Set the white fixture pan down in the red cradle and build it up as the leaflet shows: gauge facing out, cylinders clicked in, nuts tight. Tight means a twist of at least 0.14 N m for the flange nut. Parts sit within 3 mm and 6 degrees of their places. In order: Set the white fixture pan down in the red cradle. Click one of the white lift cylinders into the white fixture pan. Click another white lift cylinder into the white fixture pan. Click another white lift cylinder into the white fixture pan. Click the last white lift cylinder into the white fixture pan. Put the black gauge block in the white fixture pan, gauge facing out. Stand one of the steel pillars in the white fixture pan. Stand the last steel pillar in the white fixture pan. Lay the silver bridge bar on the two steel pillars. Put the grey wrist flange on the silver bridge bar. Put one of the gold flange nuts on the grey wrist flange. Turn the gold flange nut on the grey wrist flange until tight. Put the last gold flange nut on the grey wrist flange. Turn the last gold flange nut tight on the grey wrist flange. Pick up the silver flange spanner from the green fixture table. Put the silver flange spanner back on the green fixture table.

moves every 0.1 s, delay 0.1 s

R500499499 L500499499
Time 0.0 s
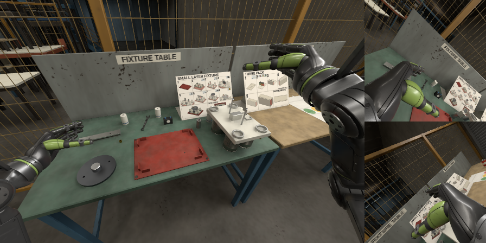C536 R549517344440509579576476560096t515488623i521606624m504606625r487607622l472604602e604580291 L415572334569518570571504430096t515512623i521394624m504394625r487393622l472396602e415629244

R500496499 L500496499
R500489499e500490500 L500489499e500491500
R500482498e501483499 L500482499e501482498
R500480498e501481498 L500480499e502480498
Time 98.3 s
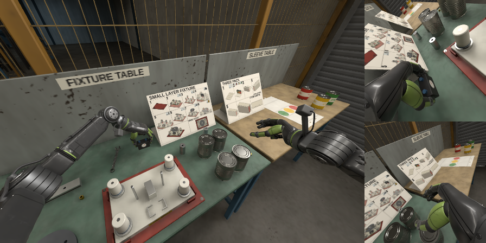C537 R573585354439557555567500574061t515509624i524585625m506584625r490540566l479539560e630571247 L447623374500600500411500454054t516487624i523418625m506418625r490457556l478458551e401584295

hold
L500486497e497492501
L502471494e494487501
L504460487500499500500e490486499
L507457479e488487496
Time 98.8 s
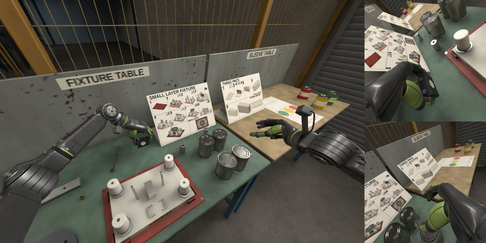C537 R573585354439557555567500574061t515509624i524585625m506584625r490540566l479539560e630571247 L447617373500600500412500453054t516487624i523418625m506418625r490457556l478458551e399581295

L510460470500499500500e485489492
L514467463500498500500
L516479456
L517488452499499499500
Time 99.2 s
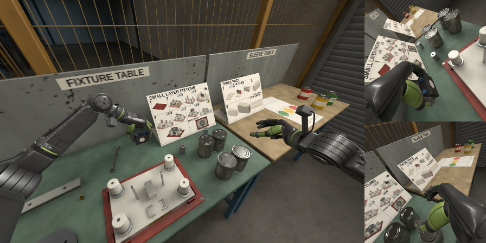C537 R573585354439557555567500574061t515509624i524585625m506584625r490540566l479539560e630571247 L452601361499600500413500452054t516487624i523418625m506418625r490457556l478458551e392577291

L517495450
L518498450499499500500
L519499450499499500500
L518499451
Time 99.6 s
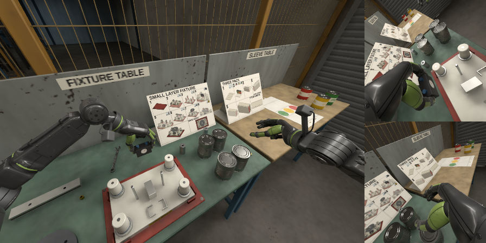C536 R573585354439557555567500574061t515509624i524585625m506584625r490540566l479539560e630571248 L459598340499600500413499450054t516487624i523418625m506418625r490457556l478458551e385578284

L518502451499499499500
L517508452
L516518455499499500500
L514527460499499500500
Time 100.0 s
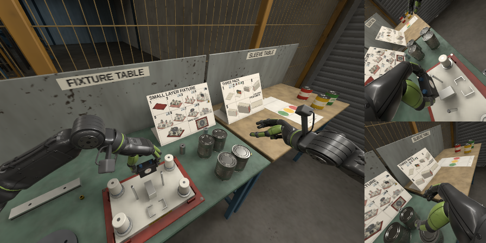C536 R573585354439557555567500574061t515509624i524585625m506584625r490540566l479539560e630571248 L467600319499600500414499449054t516487624i523418625m506418625r490457556l478458551e382579279

L511535469499499500500
L508541476
L504537485e498514486
L501527492
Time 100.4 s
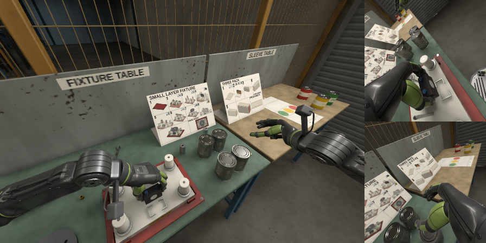C536 R573585354439557555567500574061t515509624i524585625m506584625r490540566l479539560e630571248 L473615305499600499415498447054t516487625i523418625m506418625r490457556l478458551e382587274

L500514496500499500500
L500504498
Lt502457487
hold
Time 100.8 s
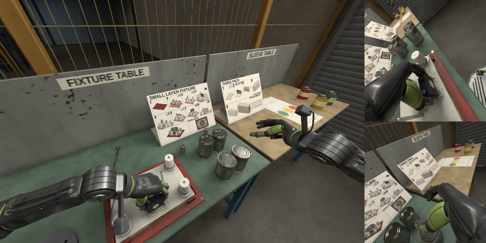C536 R573585354439557555567500574061t515509624i524585625m506584625r490540566l479539560e630571248 L473623303499600498416498447054t516487625i523418625m506418625r490457556l478458551e381589271

L500499499500501499500
L500500500498501495500
L500502500497502492500
L499503501497502491500
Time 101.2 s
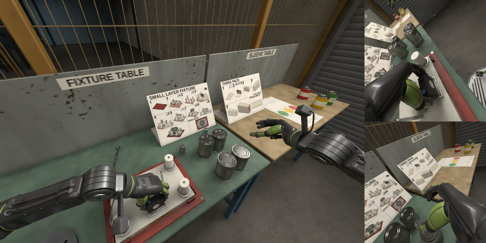C536 R573585354439557555567500574061t515509624i524585625m506584625r490540566l479539560e630571248 L474623303502600497415500447054t515487625i523419625m506418625r490457556l478458551e380589270

L500503501497502491500
L500503500498501494500
L500503499499500498500
L499504498
